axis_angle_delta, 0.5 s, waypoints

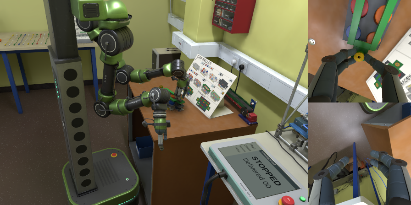R 207 -467 75, 16 0 -99, 55 83 9, 50, tips 0 -34 146, 12 33 146, -12 33 146. L 517 -154 91, -1 3 -100, 95 32 0, 15, tips 0 17 145, 12 -16 146, -12 -15 145. Base. Camera -277 -1238 826, 42 76 -50, 88 -47 4

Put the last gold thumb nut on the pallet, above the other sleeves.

right position: 0.0 0.0 0.0; thumb: 0.0 0.0 0.0; index: 0.0 0.0 0.0; middle: 0.0 0.0 0.0
left position: 0.0 0.0 0.4; rotation: -0.79 -0.58 -0.21 0.1; gripper: 2.1; thumb: 0.0 0.2 0.0; index: 0.0 -0.4 0.0; middle: 0.0 -0.3 0.0
base: 0.0 0.0 0.0
